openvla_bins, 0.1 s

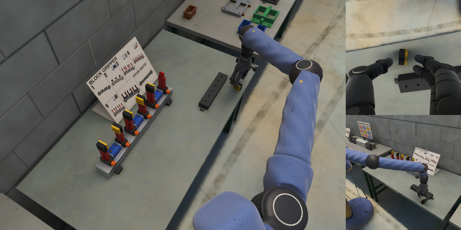R 397 -209 1737, 0 57 82, -69 59 -41, 53, tips 0 -39 176, 15 37 178, -15 37 178. Base. Camera 1379, 0 -57 -82

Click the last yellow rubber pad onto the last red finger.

129 131 132 128 128 128 79 128 132 128 128 124 128 128 125 128 128 128 128
